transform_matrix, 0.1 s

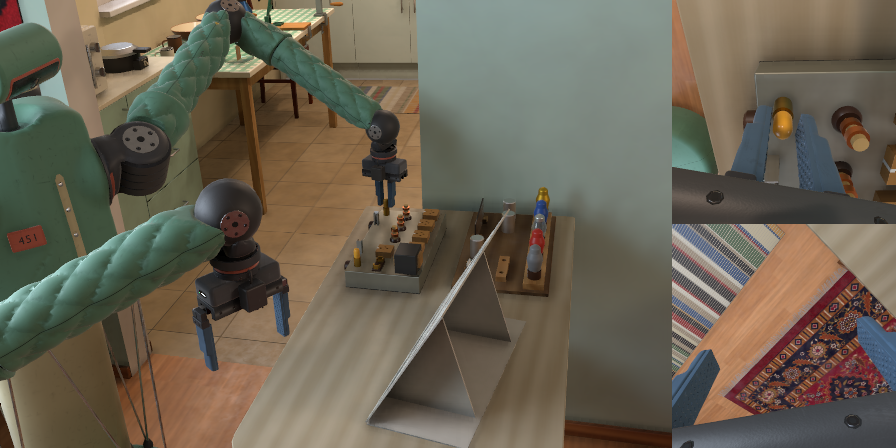R 797 68 329, 0 0 -100, 0 100 0, 110. L 177 863 85, 0 0 -100, 94 34 0, 21. Base. Camera 1647 -378 972, -73 53 -44, 62 78 -8
right matrix: -1.000 0.000 -0.002 0.797 0.000 1.000 -0.002 0.068 0.002 -0.002 -1.000 0.329; gripper: 0.110
left matrix: -0.344 0.939 -0.004 0.177 0.939 0.344 -0.001 0.863 0.001 -0.004 -1.000 0.085; gripper: 0.021
base: 0.000 0.000 0.000

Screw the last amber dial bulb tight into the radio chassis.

right matrix: -1.000 0.000 -0.001 0.797 0.000 1.000 -0.004 0.068 0.001 -0.004 -1.000 0.330
left matrix: -0.750 0.661 -0.004 0.176 0.661 0.750 -0.004 0.863 0.001 -0.005 -1.000 0.085
